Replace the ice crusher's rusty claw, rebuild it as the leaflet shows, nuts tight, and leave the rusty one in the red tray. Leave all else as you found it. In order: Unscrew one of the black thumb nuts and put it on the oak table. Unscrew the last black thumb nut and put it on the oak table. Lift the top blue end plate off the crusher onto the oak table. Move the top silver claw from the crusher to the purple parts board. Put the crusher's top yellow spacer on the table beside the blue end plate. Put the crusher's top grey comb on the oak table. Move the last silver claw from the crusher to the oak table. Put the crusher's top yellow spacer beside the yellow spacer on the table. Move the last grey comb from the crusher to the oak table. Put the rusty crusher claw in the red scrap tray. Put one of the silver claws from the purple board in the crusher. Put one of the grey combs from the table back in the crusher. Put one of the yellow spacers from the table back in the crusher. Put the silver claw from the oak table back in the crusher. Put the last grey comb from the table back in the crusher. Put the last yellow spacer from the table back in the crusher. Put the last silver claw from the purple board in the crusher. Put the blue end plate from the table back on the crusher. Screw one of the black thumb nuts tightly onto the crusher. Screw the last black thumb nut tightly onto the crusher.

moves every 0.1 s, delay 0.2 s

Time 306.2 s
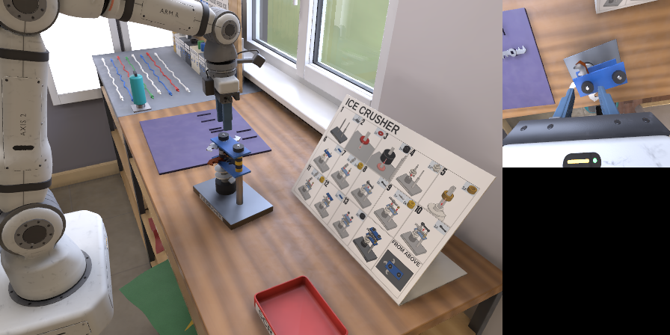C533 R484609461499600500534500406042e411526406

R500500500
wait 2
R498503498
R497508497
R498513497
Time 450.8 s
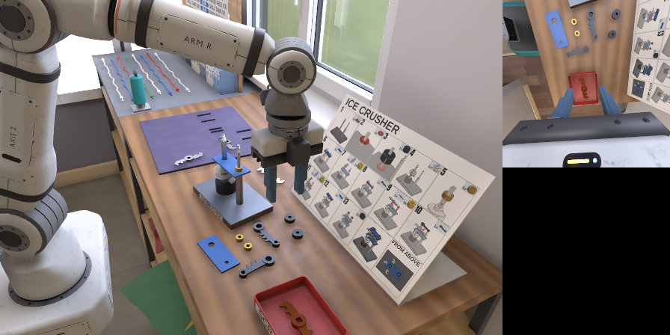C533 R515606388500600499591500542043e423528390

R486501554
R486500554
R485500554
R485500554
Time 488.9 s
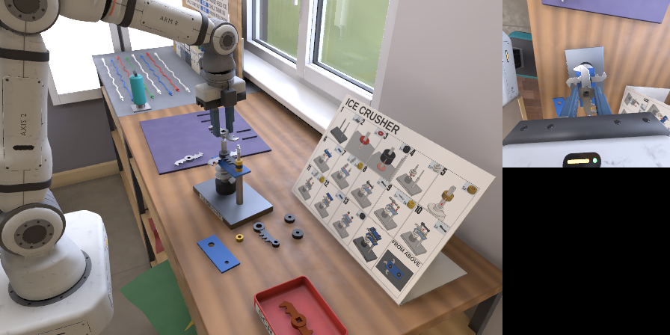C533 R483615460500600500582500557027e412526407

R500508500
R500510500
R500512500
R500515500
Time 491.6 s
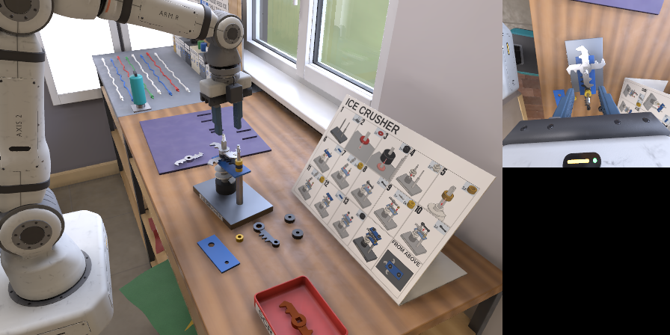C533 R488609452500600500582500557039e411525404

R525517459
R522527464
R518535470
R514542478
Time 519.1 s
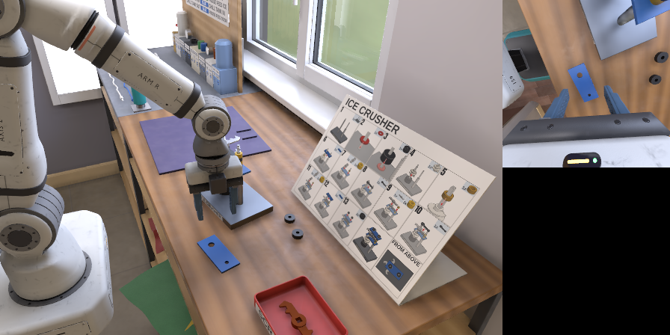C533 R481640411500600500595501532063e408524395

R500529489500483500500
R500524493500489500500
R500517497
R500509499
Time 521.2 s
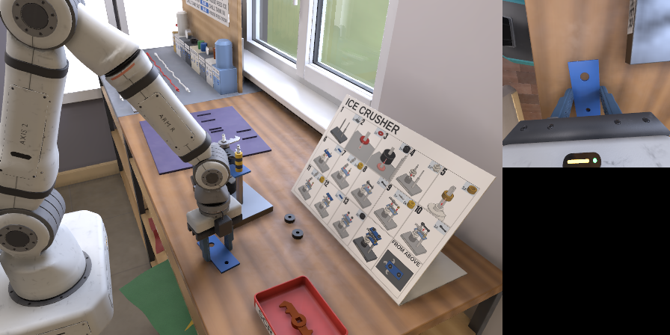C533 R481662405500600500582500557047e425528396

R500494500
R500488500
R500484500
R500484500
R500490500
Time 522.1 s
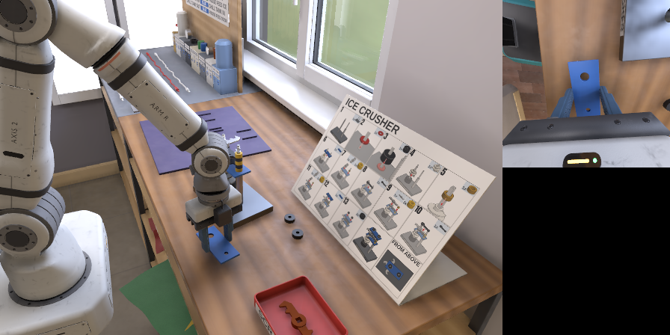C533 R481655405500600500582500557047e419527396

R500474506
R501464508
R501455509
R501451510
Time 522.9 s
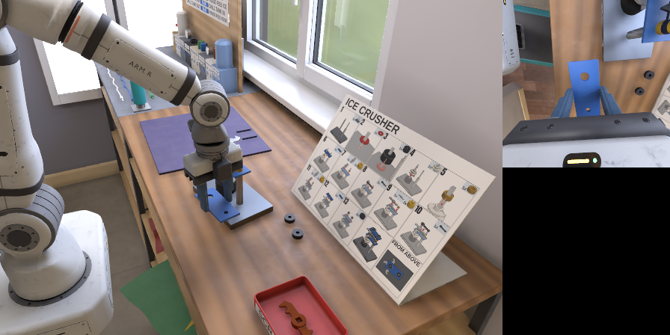C533 R481628411500600500582500557047e402523394

R505471540
R506480546
R507489550
R507496551
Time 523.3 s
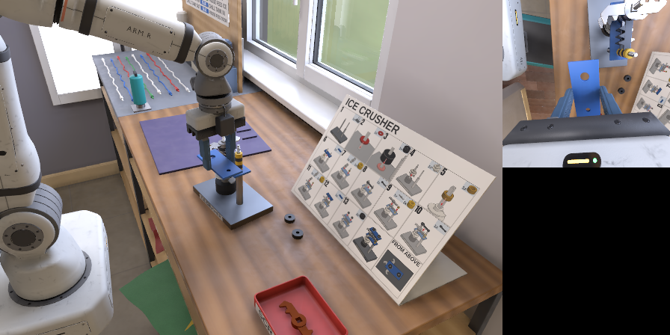C533 R483611425500600500582500557047e399523394

R506500547
R505502541
R504506527
R502510513
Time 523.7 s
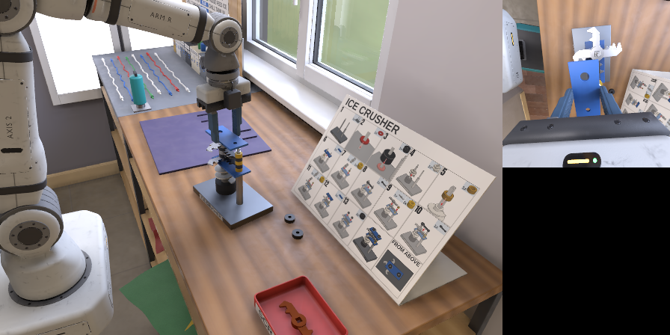C533 R486608446500600499582501557047e408524401

R500507504
hold
R500500500
hold
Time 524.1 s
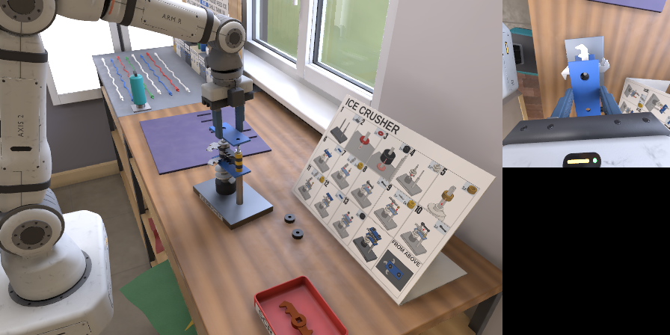C533 R487611454500600500582500557047e412526405

hold
R501503499
R501506499
R501508500
R500508500
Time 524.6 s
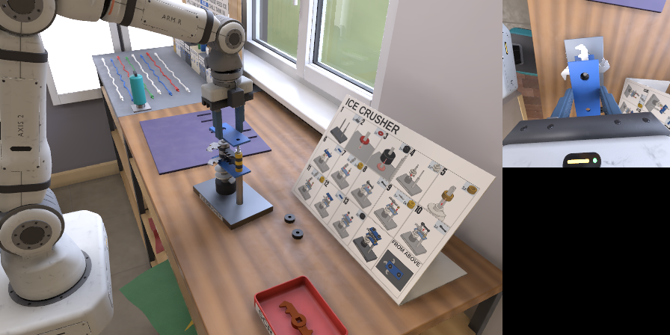C533 R487612453500600500582500557047e412526405

R500510500
R500513500
R500512500
R500509499
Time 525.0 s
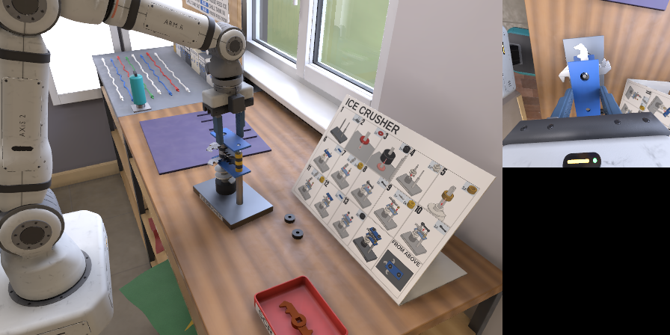C533 R487616454500600500582500557047e413526405

R500505499
hold
hold
R501500500
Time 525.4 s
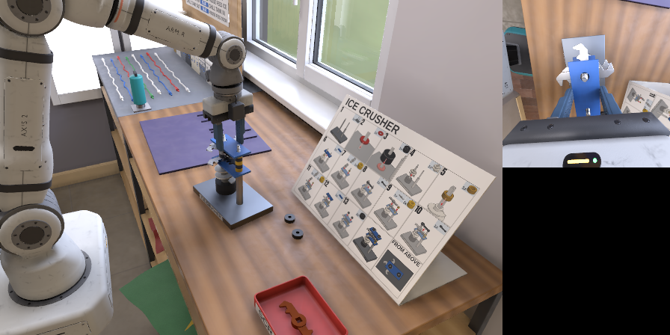C533 R487620454500600500582500557047e414526406

R501500500500500500514
R501500500500500500513
hold
hold
hold
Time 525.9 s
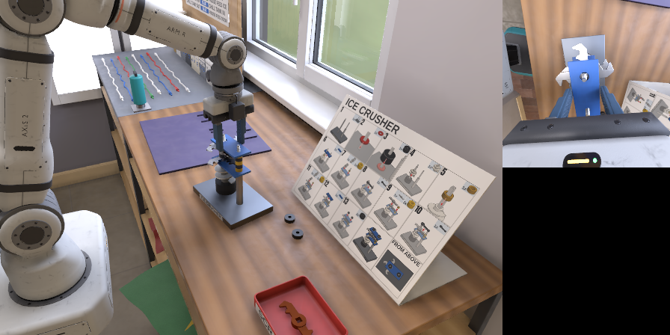C533 R487620454500600500582500557055e414526406

hold
R499499500
R499493500
R500486499500500500482
R502478498
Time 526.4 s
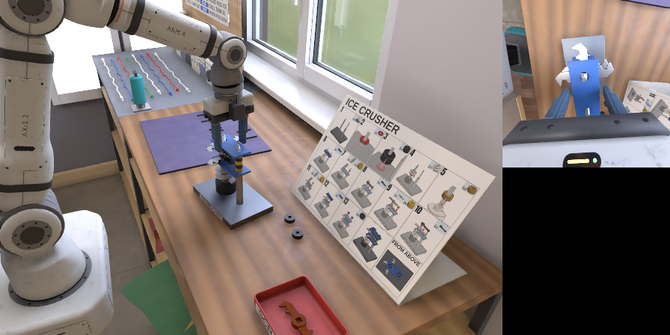C533 R487619454500600500582500557060e414526406

R507474496500498500500
R519482490500494500500
R531495483500491500500
R539507479500489500500
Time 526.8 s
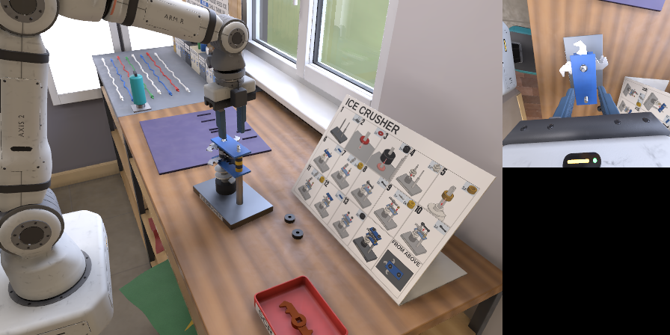C533 R490610452500600500581500559042e412526405

R542515477500488500500
R540524478499488499500
R536533481499488499500
R528541485500488499500
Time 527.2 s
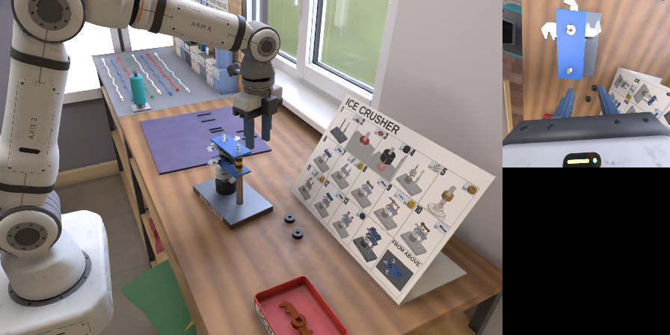C533 R506614443499600500570500572042e422529406

R523546488500488499500
R518548490500489500500
R515549492500489500500
R513547493500488499500
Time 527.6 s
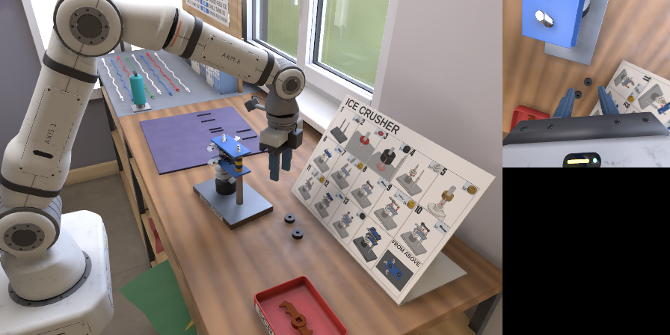C533 R518632436500600500556500583042e436534407

R511541494500489499500
R507530496500493499500
R503519498
R500508500
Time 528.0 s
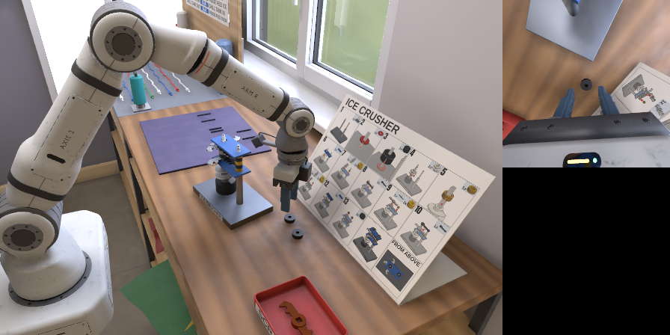C533 R523651434499600500542500591042e447541409

hold
R500500500
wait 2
R500503500
R500507500
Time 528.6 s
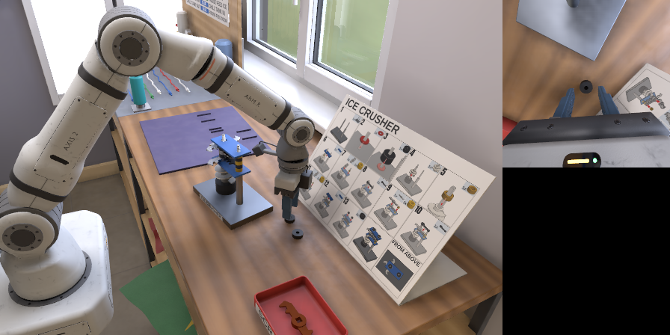C533 R524655433500600500541500591042e450543410

R500512500
R500514500
R500512500
R500508500
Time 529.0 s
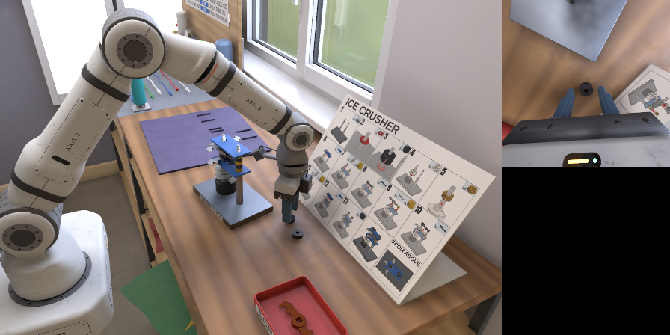C533 R524659433500600500541500591042e451544410

R500504500
hold
hold
R500499500500500500460
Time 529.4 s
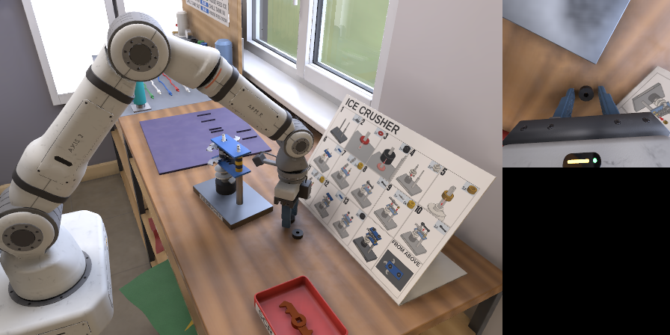C533 R524662433500600500541500591042e453546411

R500499500500500500460
R500500500500500500460
R500500500500500500461
hold
hold
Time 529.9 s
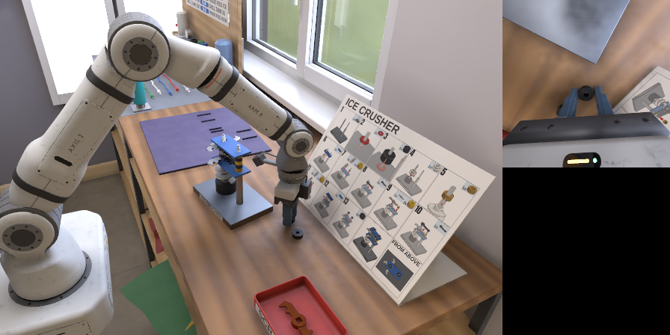C533 R524662433500600500541500591026e453546411

R499499500
R499493500
R500487500
R500484500
R500485500
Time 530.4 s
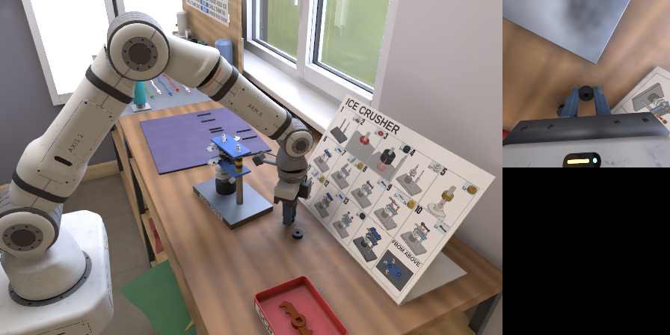C533 R524661433500600500541500591025e452545411

R500490500
hold
hold
hold
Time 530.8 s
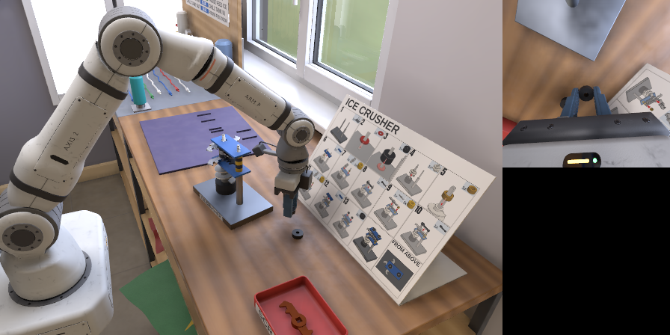C533 R524655434500600500541500591025e450543410

R498494500500495500500
R495487501500489500500
R491477503500487500500
R489468504499487500500
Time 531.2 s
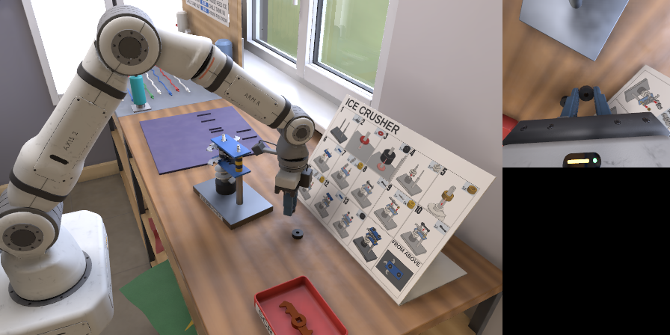C533 R523653434500600500536500593025e449543410

R486459505499487500500
R484455506500487500500
R483453506500487501500
R483454507500487501500
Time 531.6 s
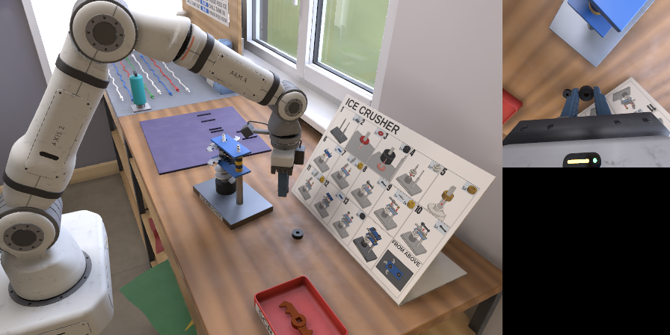C533 R518638436501600500517500599025e441537408

R480456508500487500500
R476458509500487500500
R470464511500487501500
R466472514500487501500
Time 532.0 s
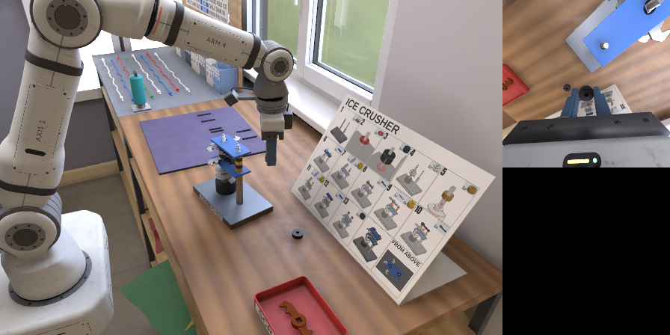C533 R510618439501600500497500600025e429531406

R466484514500487500500
R470495511500488500500
R482504507500492501500
R492509503500496501500
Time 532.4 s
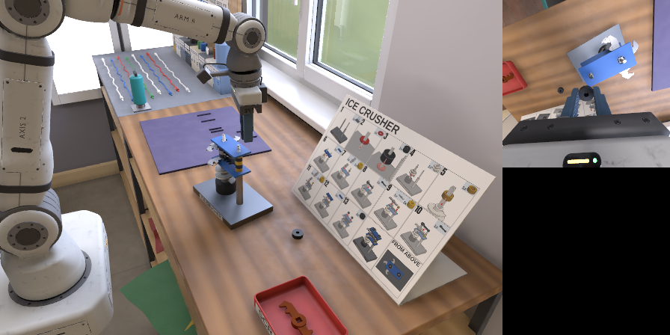C533 R496608445501600500477500597025e416526404

R498507501
hold
hold
hold
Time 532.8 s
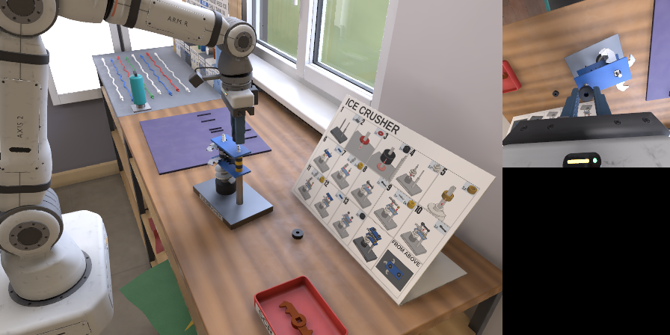C533 R492611446500600500471500596025e413526403

R500503500
R500507500
R500509500
R500509500
R500509500
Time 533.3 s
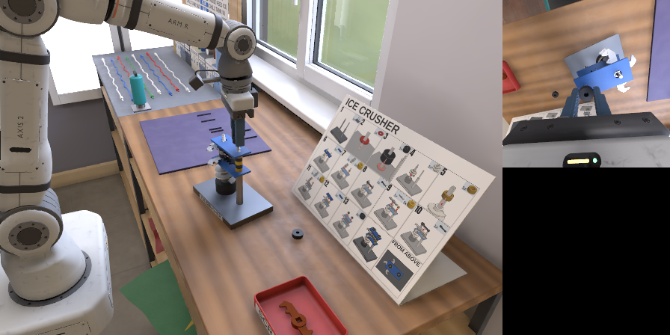C533 R492613446500600500472500596025e414526403

R500509500
hold
R500501500
hold
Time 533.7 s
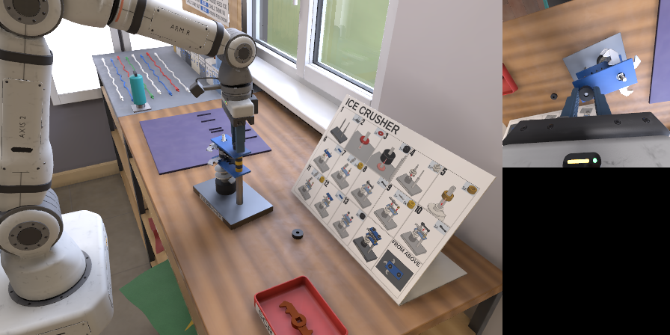C533 R492616446500600500472500596025e415526404

hold
R500501500500521500500
R500501500500543500500
R500501500501551500500
R500501500501552500500
R500501500501552500500
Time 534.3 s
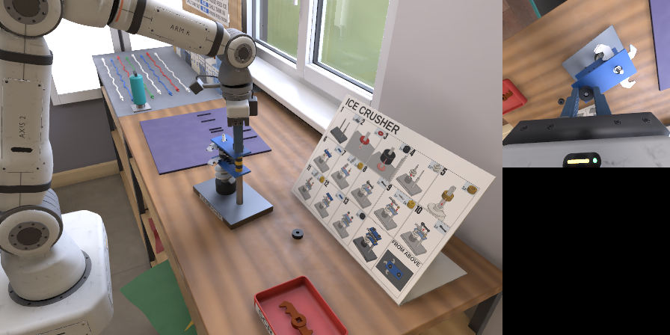C533 R492616446500600500502500600025e415526404

R500501500501552500500
R500501500501552500500
R500501500501552500500
R500501500501552500500
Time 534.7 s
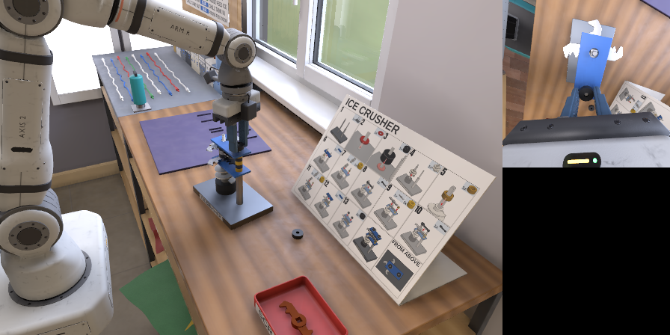C533 R492616446500600500571500570025e415526404

R500501500501552500500
R500501500501552500500
R500501500501553500500
R500501500501553500500
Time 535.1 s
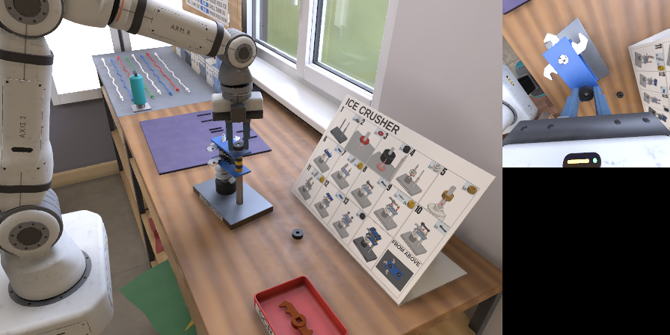C533 R492617446500600499600500500025e415526404

R500501500501552500500
R500501500501552500500
R500501500501552500500
R500501500501552500500
